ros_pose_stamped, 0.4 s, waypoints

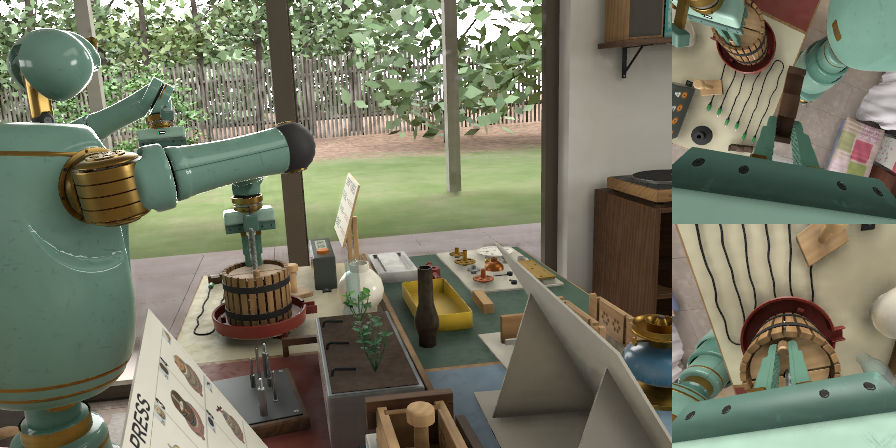R 467 -50 951, 0 0 -100, 84 -55 0, 14. L 418 193 1138, -18 -29 -94, -85 53 0, 21. Base. Camera -367 -1143 1332, 70 68 -22, 69 -72 -7
right_pose: {position: {x: 0.4666, y: -0.0502, z: 0.9510}, orientation: {x: -0.880, y: -0.475, z: 0.000, w: 0.001}}
right_gripper: {position: 0.0136}
left_pose: {position: {x: 0.4177, y: 0.1933, z: 1.1384}, orientation: {x: 0.480, y: -0.860, z: 0.086, w: 0.150}}
left_gripper: {position: 0.0211}
base: {forward: 0.0000, left: 0.0000, turn_left: 0.000}

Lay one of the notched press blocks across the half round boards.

right_pose: {position: {x: 0.4668, y: -0.0509, z: 0.9494}, orientation: {x: -0.880, y: -0.475, z: 0.001, w: 0.001}}
right_gripper: {position: 0.0286}
left_pose: {position: {x: 0.4178, y: 0.1931, z: 1.1386}, orientation: {x: 0.480, y: -0.860, z: 0.085, w: 0.150}}
left_gripper: {position: 0.0005}
